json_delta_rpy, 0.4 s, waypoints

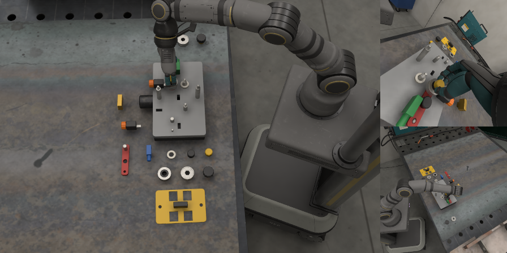R 503 142 93, 0 0 -100, -35 94 -1, 14, tips 12 25 104, 20 52 104, 5 52 104. Base. Camera 216 764 1215, 14 -40 -91, -93 -36 1

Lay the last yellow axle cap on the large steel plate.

{"arm": {"position": {"x": 0.0, "y": 0.0, "z": 2.0}, "rotation": {"roll": 0.1, "pitch": 0.0, "yaw": 0.1}, "grip": 0.00, "thumb": {"thumb_x": 3.7, "thumb_y": 15.6, "thumb_z": -5.1}, "index": {"index_x": -1.9, "index_y": -5.4, "index_z": -1.9}, "middle": {"middle_x": 0.2, "middle_y": -4.5, "middle_z": -1.8}}, "base": {"forward": 0.5, "left": -0.1, "turn_left": 0.0}}
